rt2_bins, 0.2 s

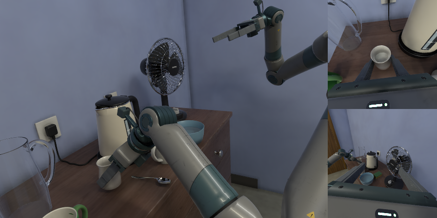R 518 -177 369, 67 70 -26, 71 -70 -6, 128. L 665 456 48, 70 6 -71, 9 -100 0, 61. Camera 194 857 428, 51 -80 -32, -85 -51 -11

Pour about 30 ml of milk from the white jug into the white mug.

0 128 128 128 128 128 128 0 120 112 149 122 133 123 154
